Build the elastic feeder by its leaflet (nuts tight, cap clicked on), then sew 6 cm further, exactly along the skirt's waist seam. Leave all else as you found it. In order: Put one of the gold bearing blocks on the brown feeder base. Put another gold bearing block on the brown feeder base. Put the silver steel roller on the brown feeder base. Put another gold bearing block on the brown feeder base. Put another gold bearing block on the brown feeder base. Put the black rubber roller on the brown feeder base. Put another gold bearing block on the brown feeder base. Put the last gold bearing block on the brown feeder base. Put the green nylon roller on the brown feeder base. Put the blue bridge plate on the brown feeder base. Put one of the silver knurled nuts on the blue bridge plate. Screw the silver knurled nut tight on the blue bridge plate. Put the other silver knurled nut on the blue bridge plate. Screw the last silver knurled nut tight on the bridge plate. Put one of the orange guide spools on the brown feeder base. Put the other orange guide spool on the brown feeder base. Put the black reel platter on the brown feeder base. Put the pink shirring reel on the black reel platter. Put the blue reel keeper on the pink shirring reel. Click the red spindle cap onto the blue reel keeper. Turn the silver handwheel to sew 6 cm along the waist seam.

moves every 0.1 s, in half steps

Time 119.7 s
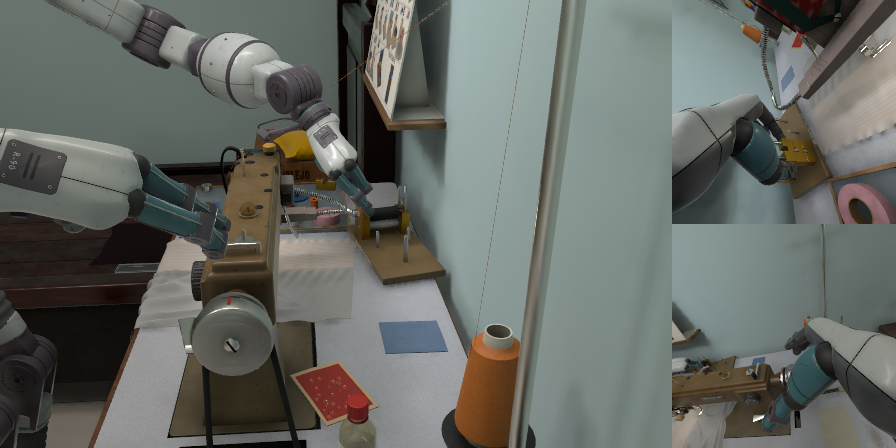C524 R454557385514571569598500480119t521486652i530630654m506630655e330581381 L511613530549586510472505596024t521473653i522412655m509444579e396548624

Lt501487498i501511498
Lt500496499i500504499
L500500500t500501500i500499500
hold
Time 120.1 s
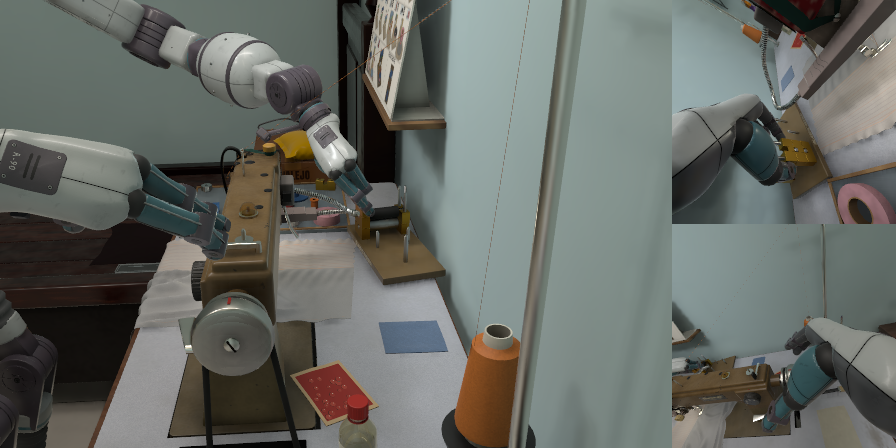C524 R454557385514571569598500480119t521486652i530630654m506630655e330581381 L511613530549586510472505596027t521475653i522411655m509444579e396548625

Lt500501500
Li500499500
Lt500503500i500497500
Lt500504500i499496500
Lm500500501
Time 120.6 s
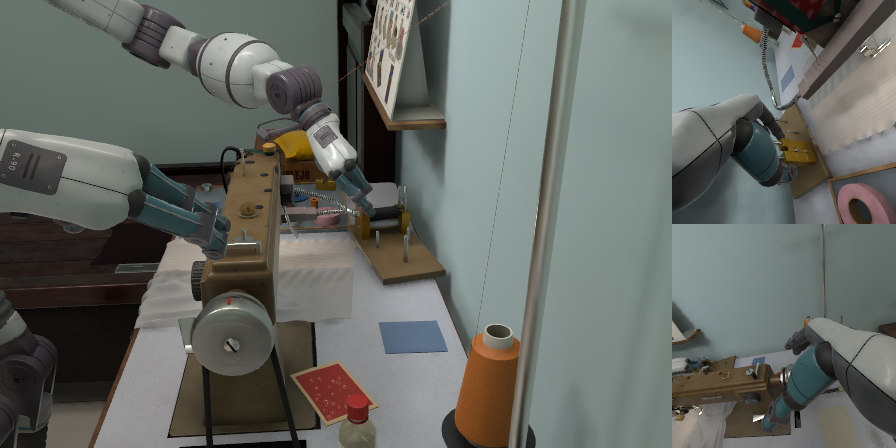C524 R454557385514571569598500480119t521486652i530630654m506630655e330581381 L511613530549586510472505596032t521478653i522407655m509444579e396548625

Lt500501500i500499500m500501506
L500498500m500500507
L503488501501496497500m500500507
L506476504501488496500t500499500m500500507
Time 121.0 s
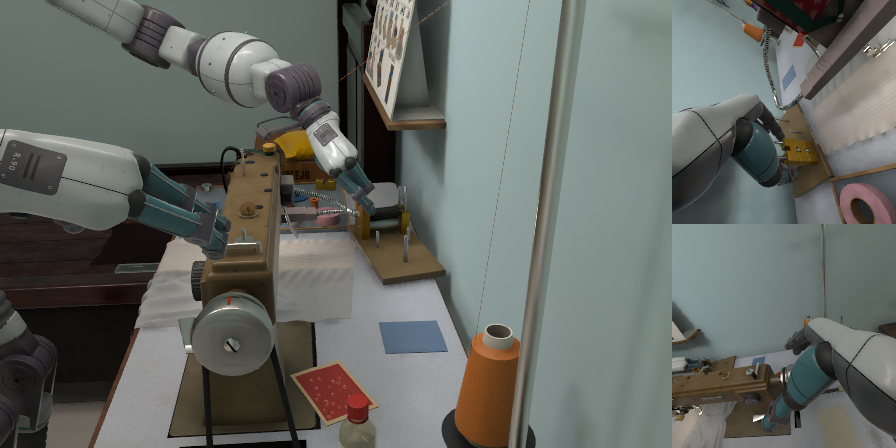C524 R454557385514571569598500480119t521486652i530630654m506630655e330581381 L511611530550586512470505595032t521478653i522407655m509445587e396548625

L512472511503474491500m500501506
L516474522506462487500
L504474545508456485500m500500502
L489474569508456485500t500501500i499498500
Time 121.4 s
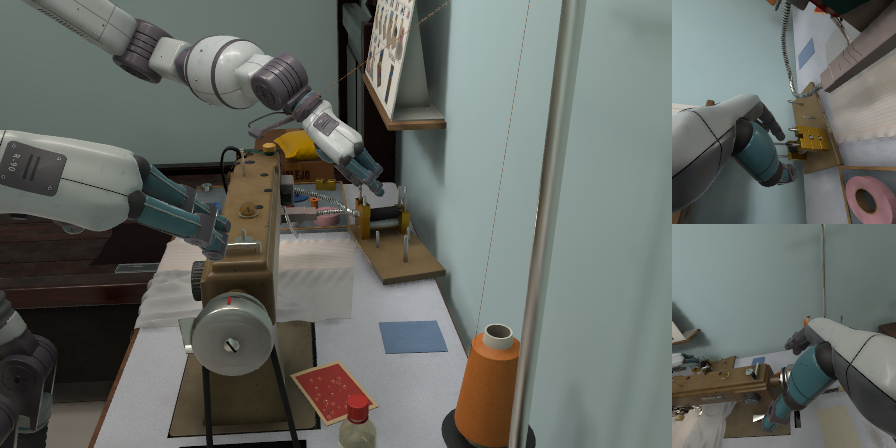C524 R454558385514571569598500480119t521486652i530630654m506630655e329581381 L513605538551581529445506583031t521478653i522406655m509446592e391556622

L473480591510460486500
L462488603511462488500i500499500
L458504609511460488500t500501500e435518528
L457522611515456489500e438524516
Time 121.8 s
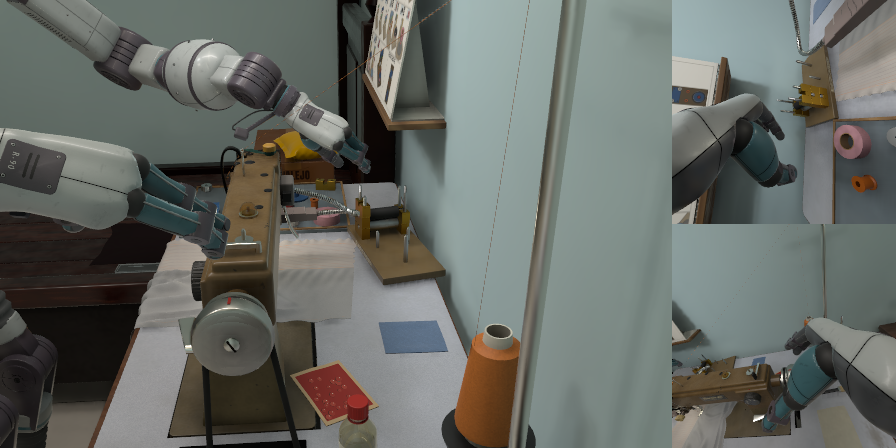C524 R454557385514571569598500480119t521486652i530630654m506630655e330581382 L505603562547574548423506564033t521479653i522405655m509446593e377561628

L457538607517452488500e443534500
L461548604518450490500
L462550601518450492500
L464552594517454494500
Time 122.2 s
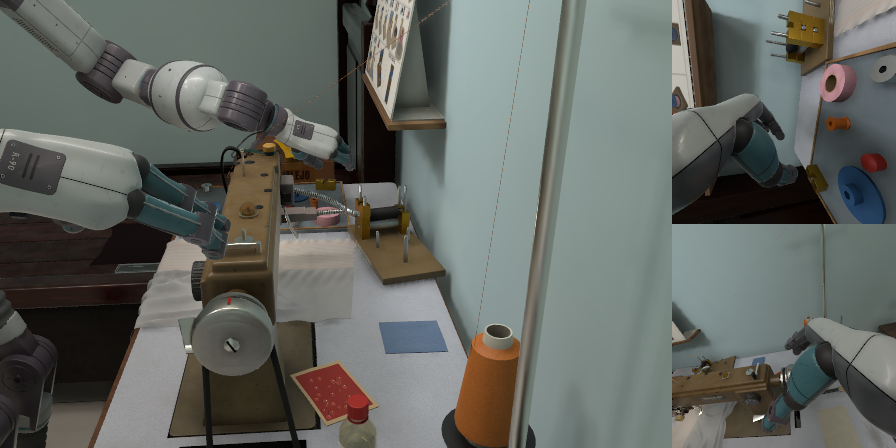C524 R454557385514571569598500480119t521486652i530630654m506630655e330581382 L496613585529565570406507534033t521479653i522405655m509446593e366568627

L471546571513466496500
L482534546511478496500
L490520522
hold
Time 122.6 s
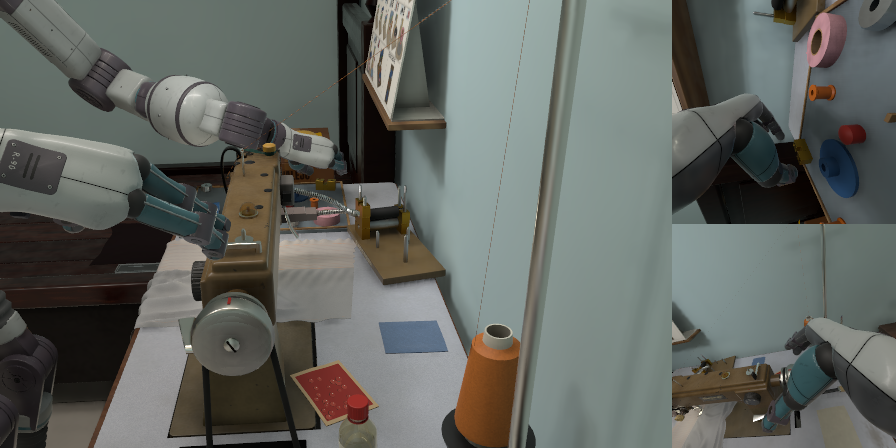C524 R454557385514571569598500480119t521486652i530630654m506630655e330581381 L492619594521560577403507521033t521479653i522405655m509446593e363572624

hold
L500502500
hold
hold
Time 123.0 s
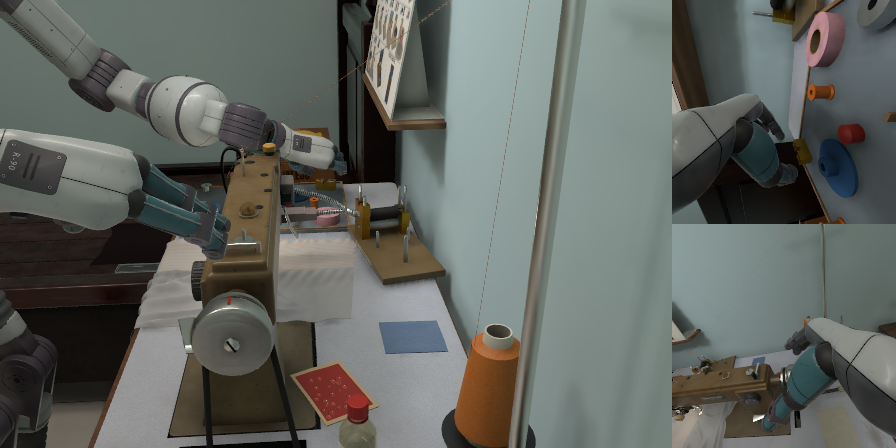C524 R454557385514571569598500480119t521486652i530630654m506630655e330581381 L492619594521560577402507521033t521479653i522405655m509446593e363572624

L501514504501496502500e507500496
L503528508501494502500
L505534509500496500500
L502530506500496500500
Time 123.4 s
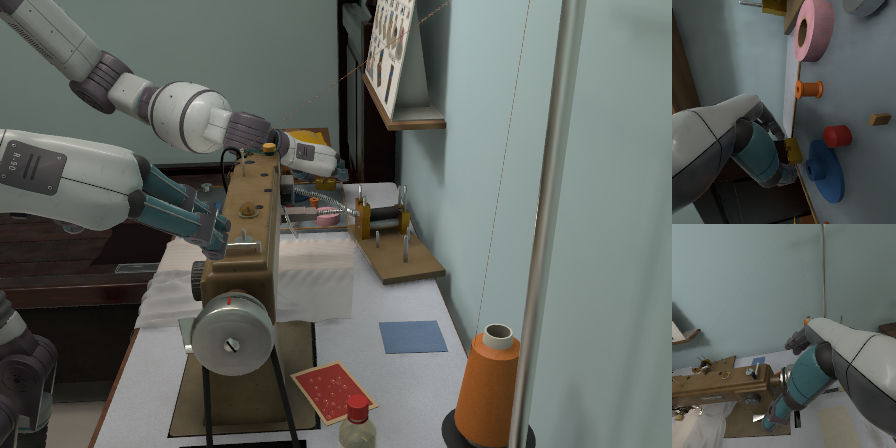C524 R454558385514571569598500480119t521486652i530630654m506630655e329581382 L492625596518560578402506518033t521479653i522405655m509446593e364573622

L501516502
hold
L500500500
Lt500498500i500502500
Lt500495500i500505500
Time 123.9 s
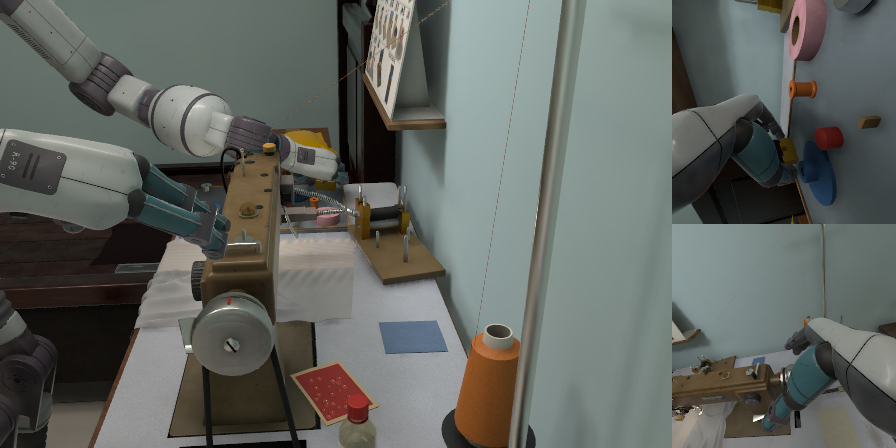C524 R454557385514571569598500480119t521486652i530630654m506630655e330581382 L492626596517560578402506517032t521478653i522406655m509446593e364574621

Li500505500
Lt500495500i500505500
Lt500496500i500505500
Lt500501500i500501500
Lt501495499i501506499m500500499
Lt501489498i502512498m500501496
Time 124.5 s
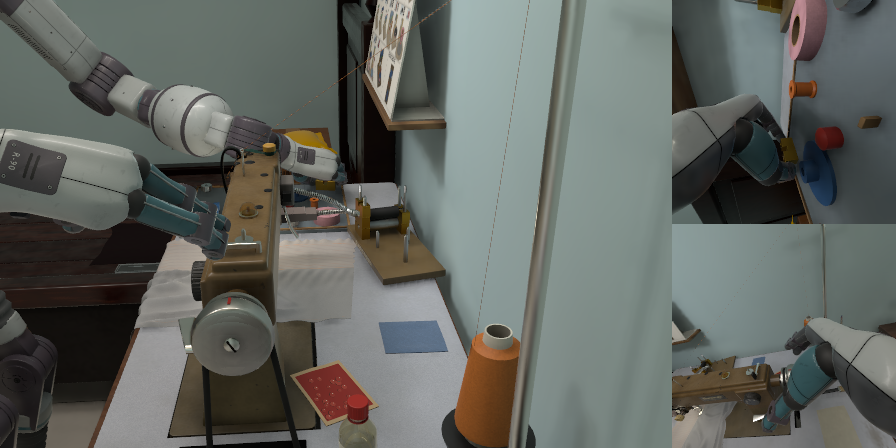C524 R454557385514571569598500480119t521486652i530630654m506630655e330581382 L492626596517560578402506517025t521474653i522411655m509446592e364573621

Lt501484497i502516497
L500500500t501485497m500500496
Lt501484497i502516497m500500496
Lm500500496
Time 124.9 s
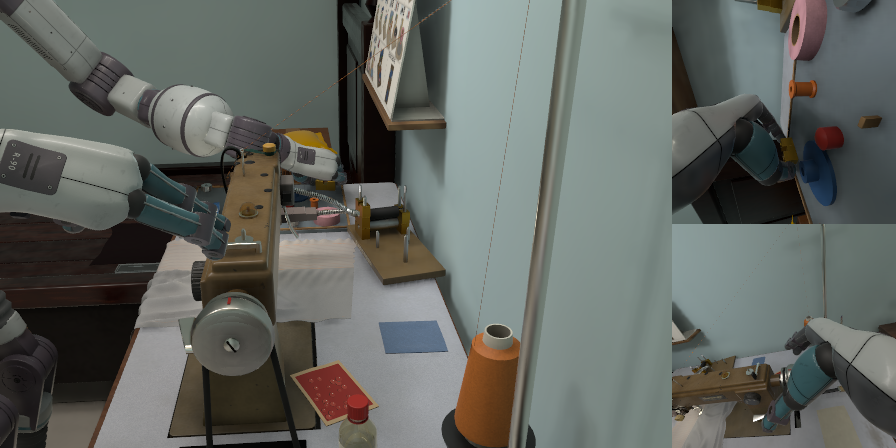C524 R454557385514571569598500480119t521486652i530630654m506630655e330581382 L492626596517560578402506517024t521473653i522413655m509446586e364573621

Lm500500496
L500498500m500500496
L501482497
L504464488500502500500m500500497
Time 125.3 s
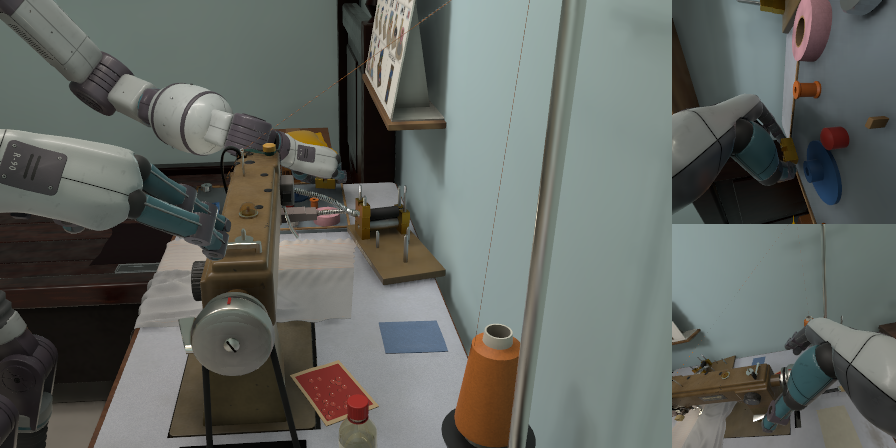C524 R454557385514571569598500480119t521486652i530630654m506630655e329581382 L493623595518560578402506517024t521473653i522413655m509446582e364573622

L511452463500508500500
L517448437500516500500m500499498
L528446419500532500500e526482508
L538446412500546500500e530470522
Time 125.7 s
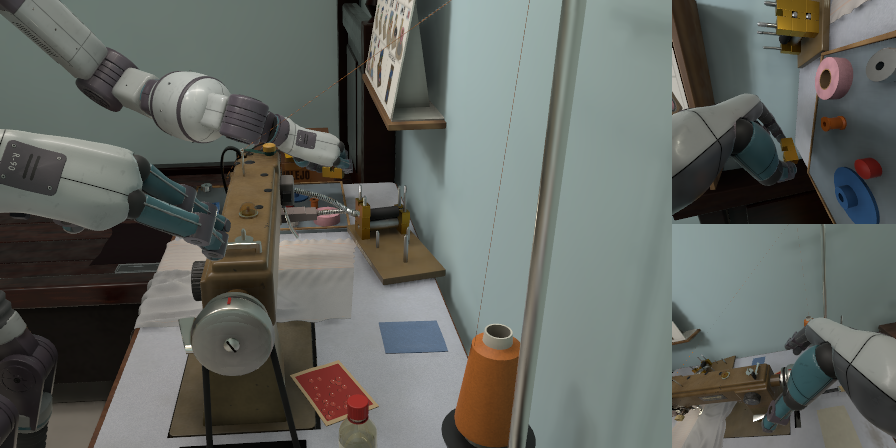C524 R454558385514571569598500480119t521486652i530630654m506630655e330581381 L498612580532560574407506535024t521473653i522413655m509445579e368571622

L548446410500554500500
L553450413498558501500
L558456413498560501500
L560464413498560501500
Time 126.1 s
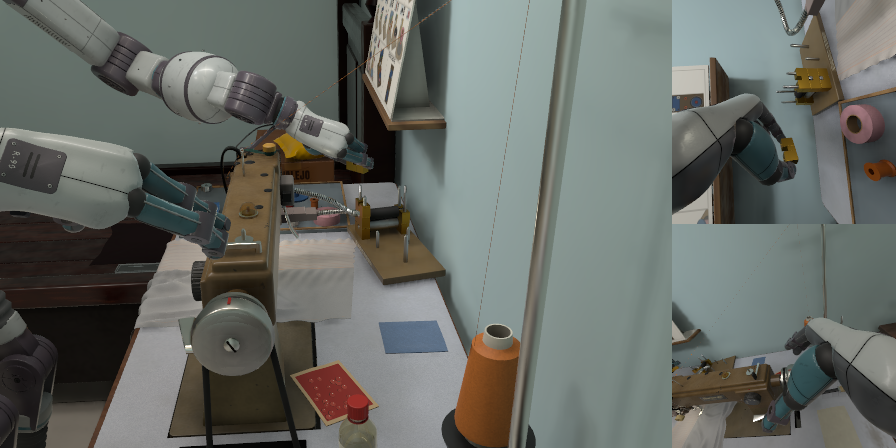C524 R454557385514571569598500480119t521486652i530630654m506630655e330581381 L511602560559559555429505571024t521473653i522413655m509445579e376563626

L562474412498560501500
L562480412496558501500e571432510
L562484419496554501500e580424505
L559484430496548501500e580422499
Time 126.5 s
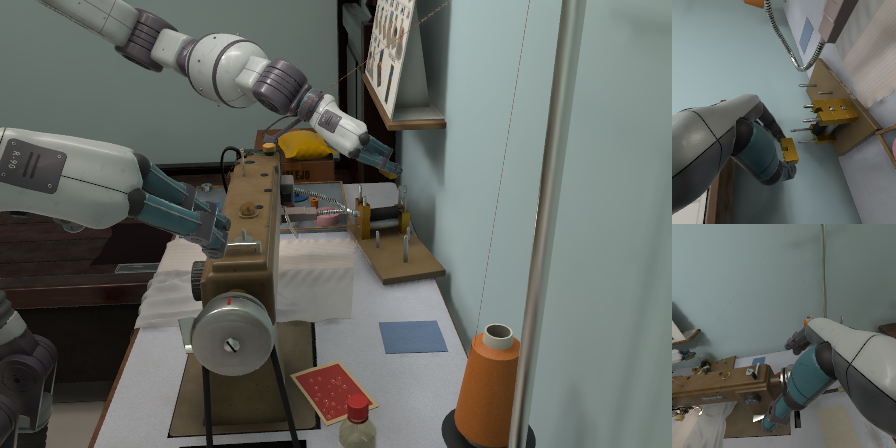C524 R454557385514571569598500480119t521486652i530630654m506630655e330581381 L525598540576559527463505593024t521473653i522413655m509445579e391550627

L541496453496534501500e562438496
L525500475498520501500
L511504490498510501500
hold
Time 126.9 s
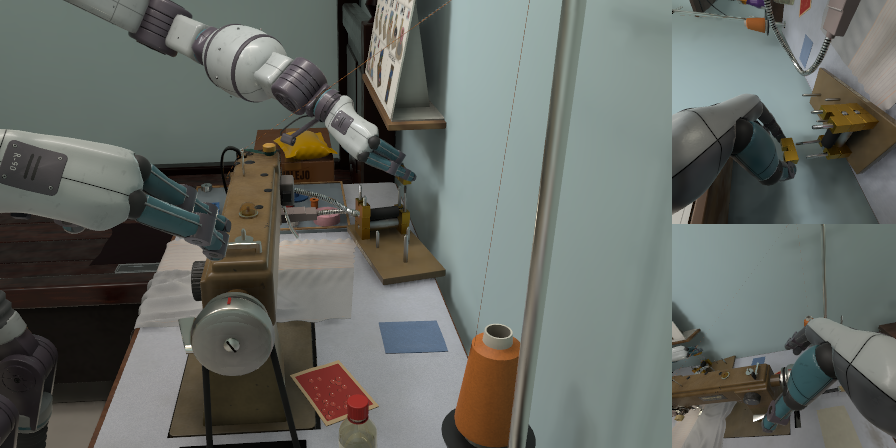C524 R454558385514571569598500480119t521486652i530630654m506630655e330581381 L530598534579560516476506597024t521473653i522413655m509445579e400542626

hold
hold
hold
L499504503499502503500
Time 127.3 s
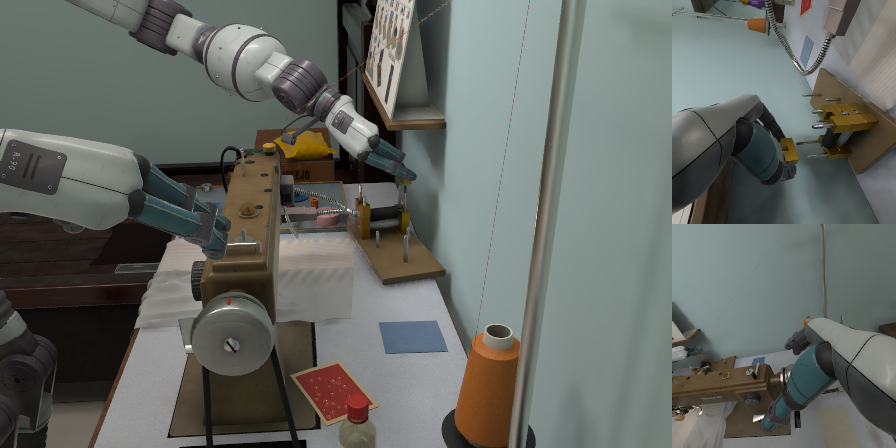C524 R454557385514571569598500480119t521486652i530630654m506630655e330581381 L530598534578560516476506597024t521473653i522413655m509445579e400541626

L498508507
L500508506
L499510503
L500508500
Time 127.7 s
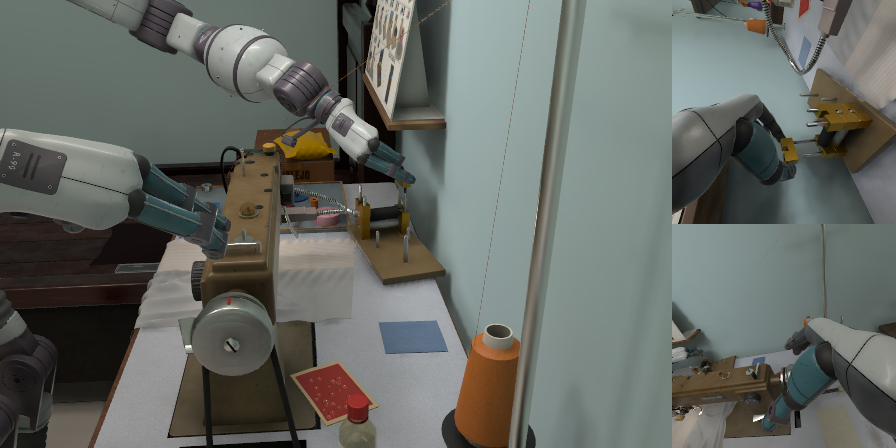C524 R454557385514571569598500480119t521486652i530630654m506630655e330581381 L530600535578561515477507597024t521473653i522413655m509445579e401540626

L500510500
L501510502
L501510502
L500510500
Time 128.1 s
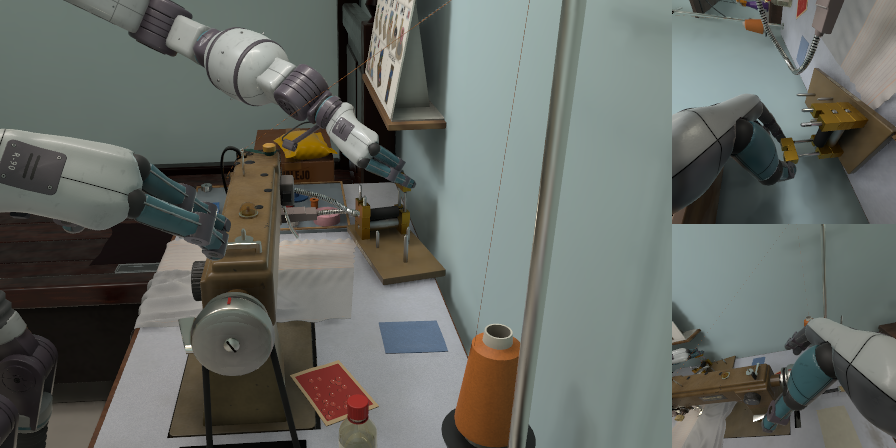C524 R454557385514571569598500480119t521486652i530630654m506630655e330581381 L530602535578561515477507597024t521473653i522413655m509445579e400541626

L498510501
L498508501
L500508500
hold
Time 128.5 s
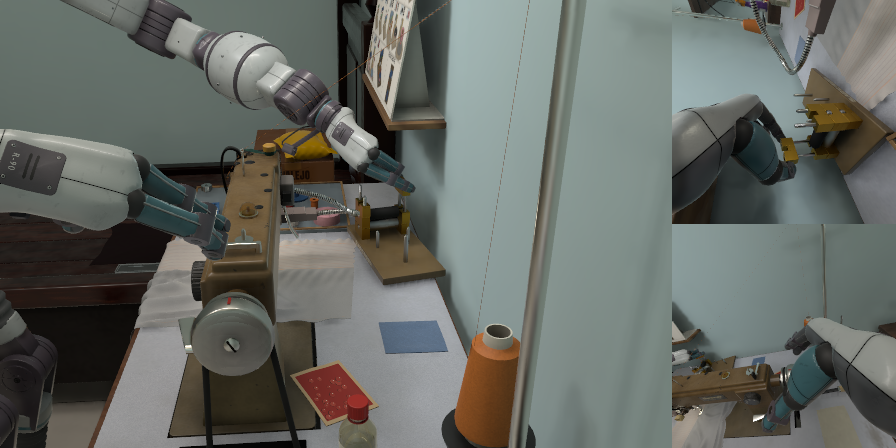C524 R454558385514571569598500480119t521486652i530630654m506630655e330581381 L530604535578561515477507597024t521473653i522412655m509445579e400543625

hold
hold
hold
hold
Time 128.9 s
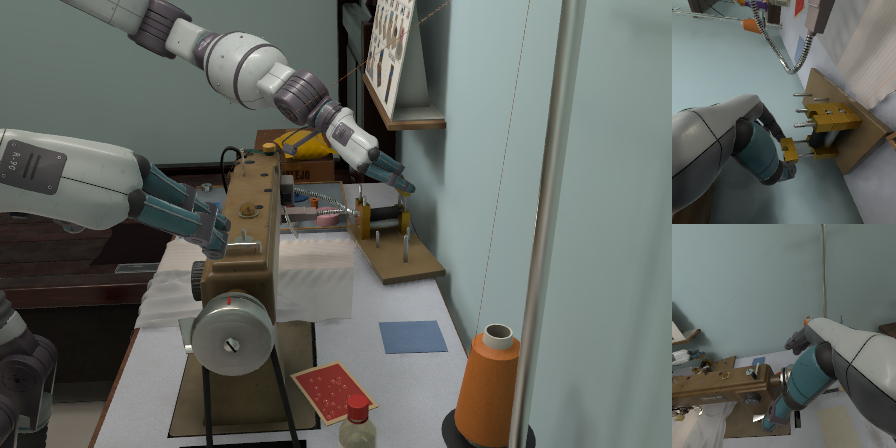C524 R454557385514571569598500480119t521486652i530630654m506630655e330581381 L530604535578561515477507597024t522473653i522412655m509445579e400543625

hold
hold
L498498501
hold
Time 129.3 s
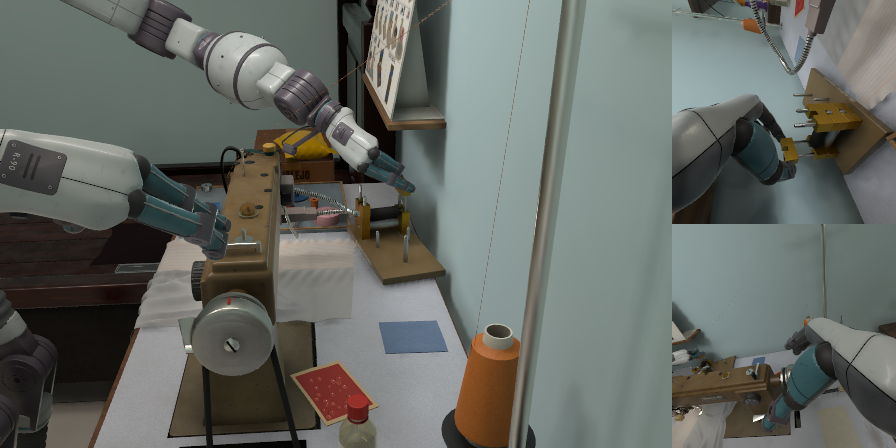C524 R454557385514571569598500480119t521486652i530630654m506630655e330581381 L530604535578561515477507597024t522473653i522412655m509445579e400543625

hold
hold
L501520502
L501540502
L499544503
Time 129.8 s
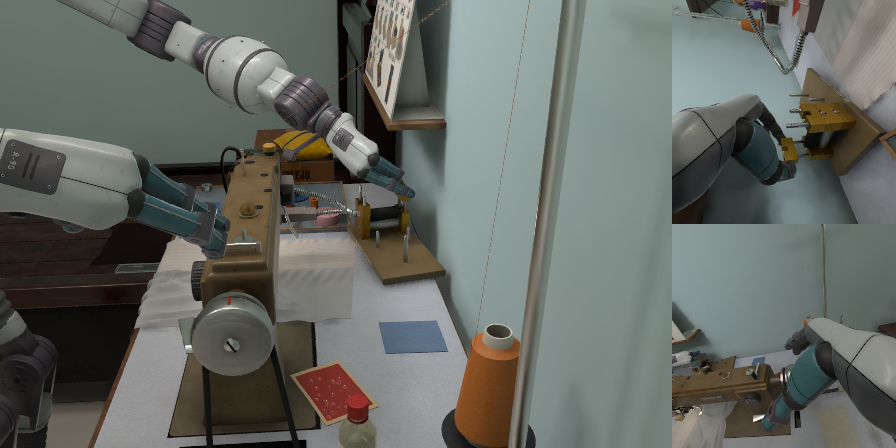C524 R454558385514571569598500480119t521486652i530630654m506630655e329581381 L530608535578561515477507597024t522473653i522412655m509445579e400545624

L501532502
L501516502
hold
hold
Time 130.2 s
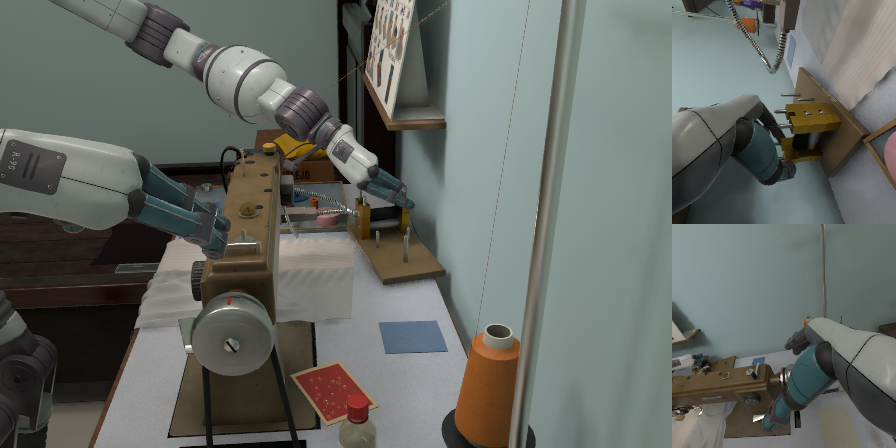C524 R454557385514571569598500480119t521486652i530630654m506630655e330581381 L530612535578561515477506597024t521473653i522412655m509445579e399547622

hold
Lt501492499i501508499
Lt501500500i500501500
Lt500501500i500499500
Lt500501500
Lt500501500
Lt500502500i500500499
Lt500505500i499496499m500500501
Lt500507500i499492499m500501506
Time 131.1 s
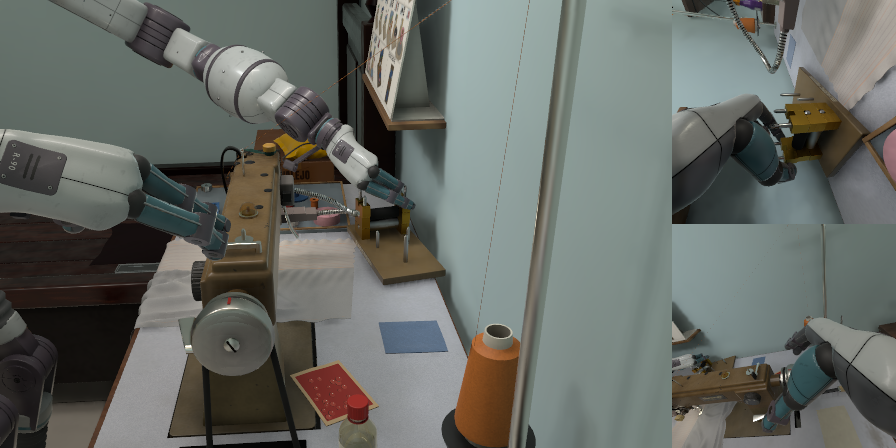C524 R454558385514571569598500480119t521486652i530630654m506630655e330581381 L530613535578561515477506597029t521476653i522408655m509445580e399547622

L500500500t500504500m500500507
Li500498500m500500508
L496492499m500500507
L491476497500498500500m500500506
